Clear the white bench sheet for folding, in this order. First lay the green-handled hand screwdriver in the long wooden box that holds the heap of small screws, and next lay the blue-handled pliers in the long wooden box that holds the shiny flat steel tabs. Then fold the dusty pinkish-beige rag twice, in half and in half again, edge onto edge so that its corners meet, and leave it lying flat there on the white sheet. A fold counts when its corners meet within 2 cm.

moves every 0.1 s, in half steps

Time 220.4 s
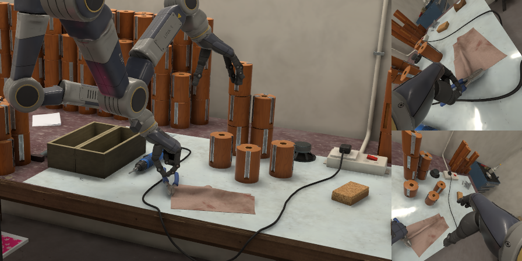C518 R518596660500600500592500540096t515488623i521606624m504606625r487607622l472604602e462593596 L486669676500600500400500501000t518459619i518450618m506456566r490460559l478460554e391606646

L497408500500506500500t501479491i503516493m500499497r500499498l500499498
L488404504500508500500t501479491i503516493
L486422508t497508505i497488507m500500509r500500507l501501507
L492462506500504500500t498506505i498490506
L497492502t498503503i498492504r500500507
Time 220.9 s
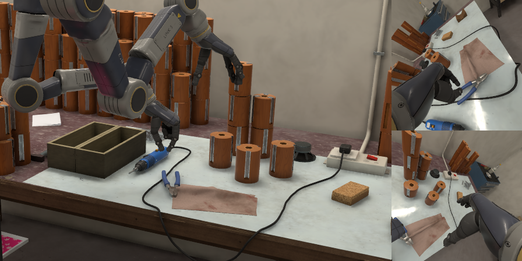C518 R517596660500600500592500540096t515488623i521606624m504606625r487607622l472604602e462593596 L484651677501600500400501506000t515464624i516441625m506457573r490460565l479461559e390606645

Lt499497501i500501501
Lt500494500i501505500
hold
Lt500499500i500502500
L500504497500498500500t500514500i499489500
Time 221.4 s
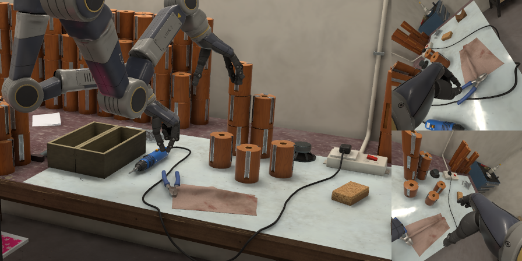C518 R517596660500600500592500540096t515488623i521606624m504606625r487607622l472604602e462593596 L484652677500600500400500506000t515459624i516445626m506456574r490460566l479461560e391606645

L503512498500496500500t500522500i499481500
L505518496500496500500t500528500i499475500
L508518497502496499500t500519500
L506518495502496499500
L505516496500494500500
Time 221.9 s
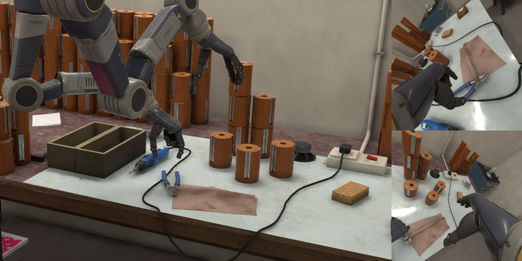C518 R517596660500600500592500540096t515488623i521606624m504606625r487607622l472604602e462593596 L486657677500600500400500502035t515488625i515419626m506456574r490460566l479461560e391606646

L505518496500494500500i500499500
L505518496500496500500
L505518496500496500500
L506518495500494500500
L506518495500494500500
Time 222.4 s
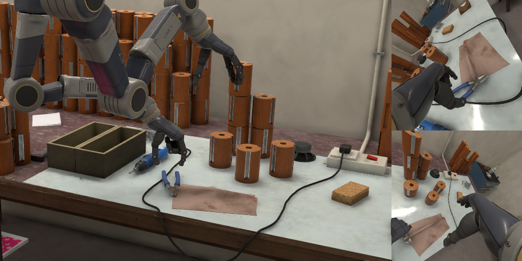C518 R517596660500600500592500540096t515488623i521606624m504606625r487607622l472604602e462593596 L488662676500600500400500497036t515488625i515418626m506456574r490460566l479461560e391606647

L506516498500496500500
L506518498500496500500
L505518496502494499500
L505518496502494499500
L505518496500496500500
